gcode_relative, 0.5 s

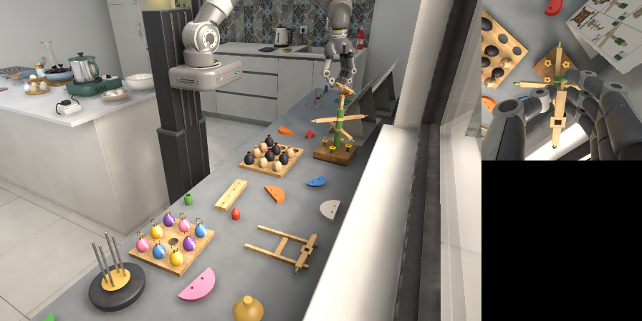R 551 259 1119, 8 2 -100, 73 68 7, 11, tips 0 -19 176, 30 13 178, 0 15 178, -30 14 178. Base. Camera 840 -1044 1451, -45 76 -48, 87 49 -3

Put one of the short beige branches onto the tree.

G91 G1 X0.0 Y0.8 Z-15.2 A-0.3 B0.1 C0.5 S0.0
